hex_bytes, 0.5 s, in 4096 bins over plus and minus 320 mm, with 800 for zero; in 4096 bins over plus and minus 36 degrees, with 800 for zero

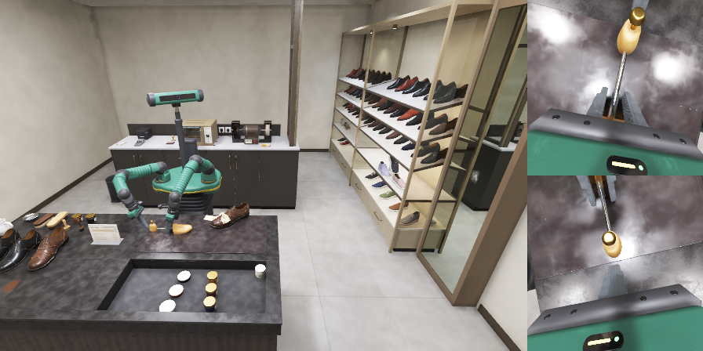R -804 1056 1450, 34 94 -1, -3 0 -100, 0. L -641 1072 1439, -30 95 2, 4 -1 100, 31. Base. Camera 2045, 0 43 91, 100 0 0

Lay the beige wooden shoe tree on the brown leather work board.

7F4804816800800800FF88018007FE7FD7F2801FFF800800800
